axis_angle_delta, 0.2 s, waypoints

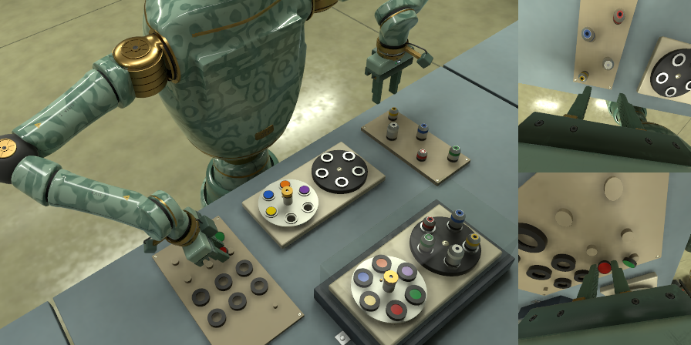R 379 -287 882, 9 44 -89, -97 23 1, 24. L 317 261 985, -1 0 -100, 0 -100 0, 47. Camera 936 -494 1764, -58 34 -74, 58 81 -8

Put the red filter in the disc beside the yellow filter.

right position: 0.0 -0.5 1.9; rotation: -0.02 -0.95 0.32 0.1; gripper: 2.0
left position: 0.0 0.0 0.0
